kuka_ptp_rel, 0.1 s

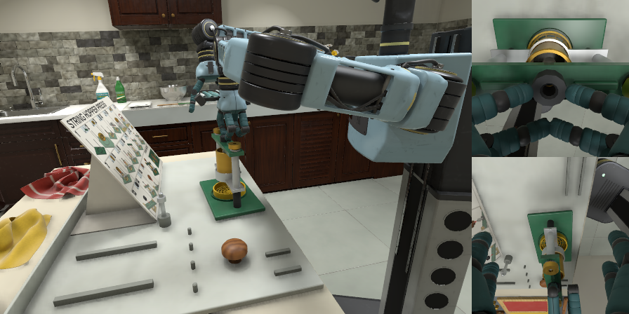R joints 114 22 -100 67 -55 92 23, 527 -71 241, -10 24 -97, -92 -38 0, 112, tips 18 -66 131, 19 66 131, -19 66 131, -19 -66 131. L joints 104 31 -89 102 -77 96 8, 437 78 174, 1 0 -100, 45 -89 0, 25, tips 19 20 109, 19 -22 109, -19 -7 108, -19 6 108. Torso joints 659. Base. Camera 295 754 377, 19 -92 -34, -98 -18 -4

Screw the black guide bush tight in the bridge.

L: PTP_REL {A1 -0.02, A2 0.04, A3 0.02, A4 0.04, A5 -0.10, A6 0.10, A7 -0.65}
L: GRIP(10.1)
